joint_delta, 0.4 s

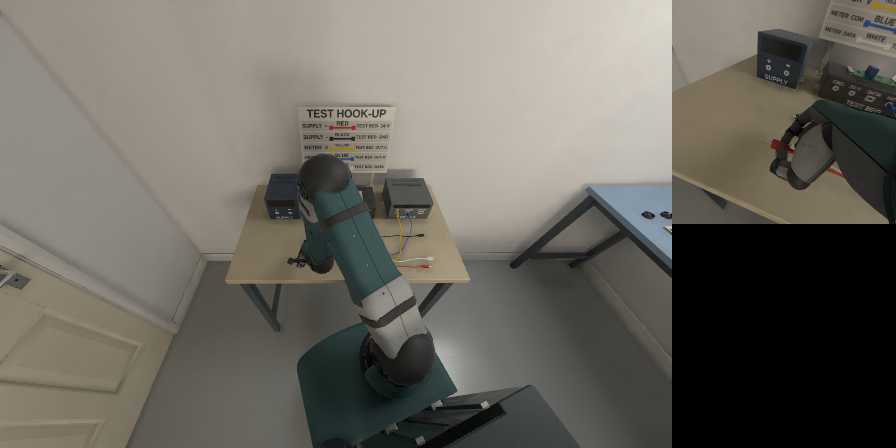R joints -11 48 131 -43 44, 518 126 43, 16 46 -88, 92 -38 -3, 0, tips 18 35 106, 19 57 108, 7 43 64. Torso joints 742. Base. Head -20 50. Camera 13 147 840, 61 -22 -76, -34 -94 0

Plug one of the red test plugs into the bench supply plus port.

R498434437673720499t500506497i501492496m500501499 B500500500
